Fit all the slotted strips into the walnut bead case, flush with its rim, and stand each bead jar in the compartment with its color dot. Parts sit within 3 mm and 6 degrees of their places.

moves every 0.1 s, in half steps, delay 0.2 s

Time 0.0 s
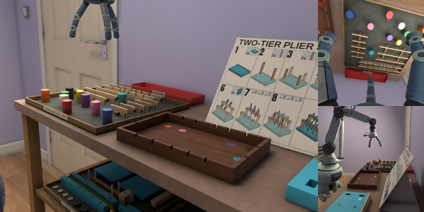C515 R455506474500600500451500587142t500418647i571541647m429541647e427421395

hold
B500502500
B499507500
B498515500
B498522500
B497527500
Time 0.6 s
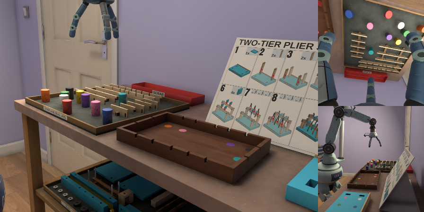C515 R453506476500600500451500587142t500418647i571541647m429541647e425421398

B496530500
B496532500
B496532500
B497531500
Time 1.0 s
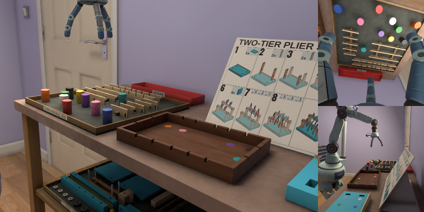C515 R446506487500600500451500587142t500418647i571541647m429541647e418421408

B497527500
B497523500
B498516500
B499509500
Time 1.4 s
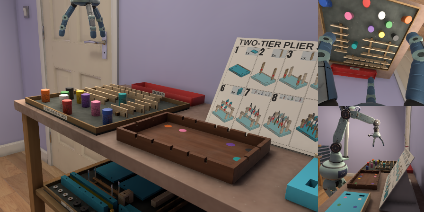C515 R438506498500600500451500587142t500418647i571541647m429541647e410421418

hold
hold
hold
hold
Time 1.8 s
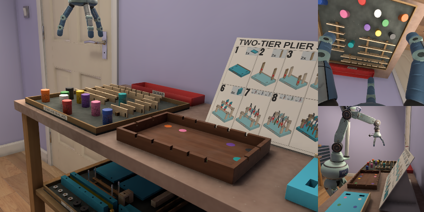C515 R437506499500600500451500587142t500418647i571541647m429541647e409421420

hold
R503504505500496500500t500509500i492496500m508496500
R506506508500490500500t500512500i490494500m510494500
R509510513500484500500t500511500i491495500m509495500
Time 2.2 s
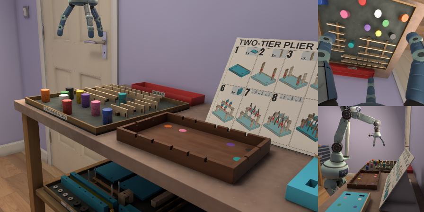C515 R437507500500600500450500587142t500421647i568540647m432540647e409421420

R512514519500478500500t500508499i491495499m509495499
R514518524500474500500t500506500i491495500m509495500
R518520527500470500500t500505500i491495500m509495500
R519522529500466500500t500506500i490494500m510494500
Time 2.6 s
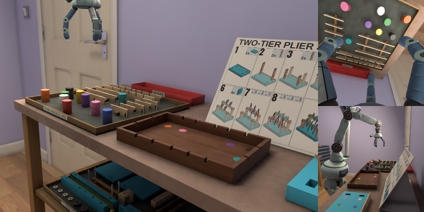C515 R440510503500600500437500578113t500434647i555532647m445532647e411423425

R519522529500466500500t500507500i490494500m510494500
R519522529502468499500t500508500i490494500m510494500
R519522529502466499500t500508500i490494500m510494500
R519522529500466500500t500508500i490494500m510494500
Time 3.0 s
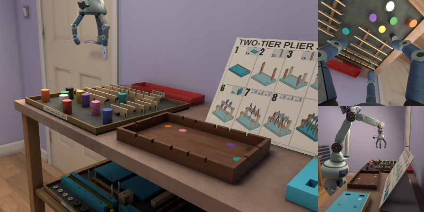C515 R444514510500600500420500560089t500443647i544525647m457525647e414427432

R518524531500468500500t500508500i490494500m510494500
R518522531502468499500t500509500i489494500m511494500
R520522530502466499500t500512500i489494500m511494500
R521522528500468500500t500512500i489494500m511494500
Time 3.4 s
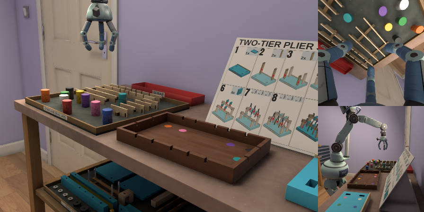C515 R448519516500600500407500537063t500453647i531518647m469518647e417433439

R521522528500468500500t500512500i495497500m505497500
R519522529502466499500t500513500i496498500m504498500
R519522529502466499500t500504500i497498499m503498499
R519522529502468499500t500506498i490494496m510494496
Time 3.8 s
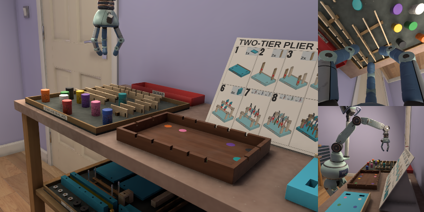C515 R453524523499600500401500512039t500469647i522513647m478513647e420439446

R519522529500468500500t500505500i499500500m501500500
R519522529500466500500t500506498i495497498m505497498
R519522529502468499500t500510496i490494495m510494495
R519522529502468499500t500500501i504502501m496502501
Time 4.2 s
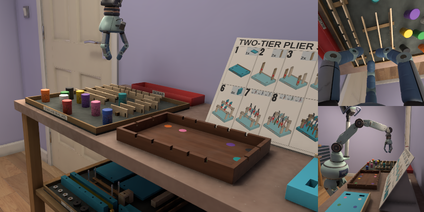C515 R457529529499600499401499487027t500476646i517510645m483510645e423446452

R521522528500466500500i507504503m493504503
R519522529500466500500
R517522529502468499500
R518524531502468499500
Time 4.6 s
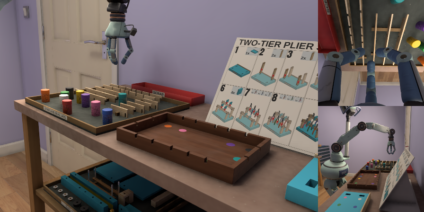C515 R461534535499600499407499462029t500476647i519511646m481511646e426454458

R517522529502468499500
R519524529500466500500
R519524529500468500500
R518528527502472499500
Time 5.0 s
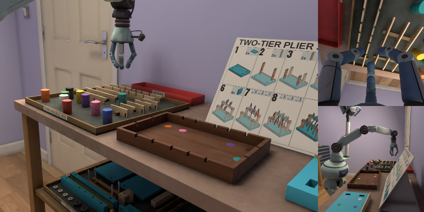C515 R465539541500600499420499440031t500476647i520512647m480512647e429465464

R515532521502476499500
R511536517500486500500
R507538514500494500500
R505534511
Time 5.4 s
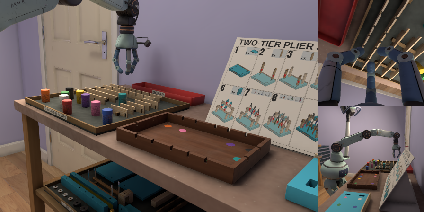C515 R469545546500600500432499427031t500476647i520512647m480512647e430477469

R505524506
R502514504
hold
hold
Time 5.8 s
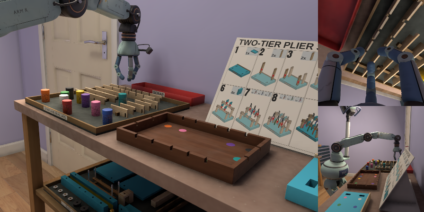C515 R470551548500600500432499426031t500476647i520512647m480512647e431482471

R500500500
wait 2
R500502500
R502508499
R501512497
R499512498
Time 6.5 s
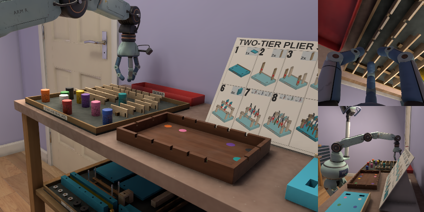C515 R470552548500600500432500426031t500476647i520512647m480512647e431482471

R500510500
R502510499
R502512499
R500512500
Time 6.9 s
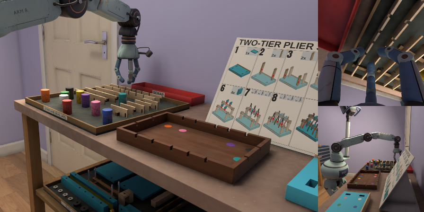C515 R470554548500600500432500426031t500476647i520512647m480512647e431482470

R500512500
R501510497
R501510497
R500510500
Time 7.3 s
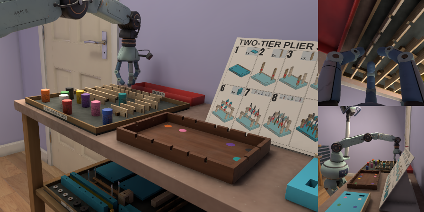C515 R470557547500600500432500426031t500476647i520512647m480512647e432483470

R500512500
R500512500
R500510500
R500510500
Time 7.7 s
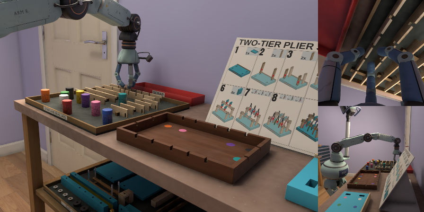C515 R470559547500600500432500426031t500476647i520512647m480512647e432483471

R500510500
R500512500
R500510500
R500506500
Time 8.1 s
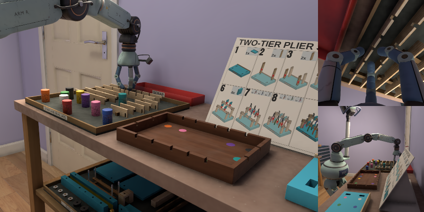C515 R470562547500600500432500426031t500476647i520512647m480512647e432484471

hold
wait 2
Rt500506500i496497500m504497500
hold
Rt500506500i495497500m505497500
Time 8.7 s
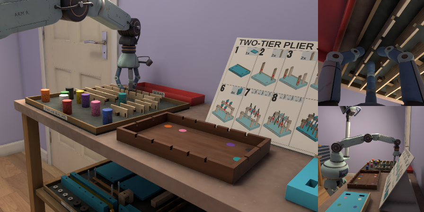C515 R470563547500600500432500426031t500476647i520512647m480512647e432485471

Rt500506500i495498500m505498500
Rt500506500i495498500m505498500
Rt500506500i495497500m505497500
Rt500506500i495497500m505497500
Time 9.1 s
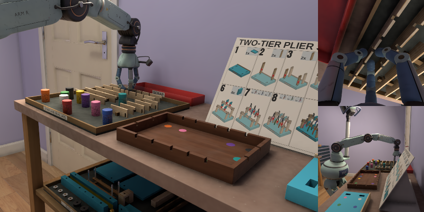C515 R470563547500600500432500426016t500485647i514508647m486508647e432485471

Rt500501500i495497500m505497500
Rt500500499i495497500m505497500
Ri494496499m506496499
Rt500504498i498498498m502498498
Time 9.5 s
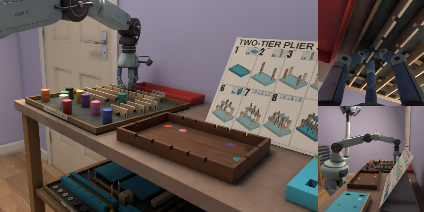C515 R470563547500600500432500426007t500488648i510506648m491506648e432485471

Rt500514494i489493492m511493492
Rt500522488i479487483m521487483
Rt500526484i474483477m526483477
Ri475483478m525483478
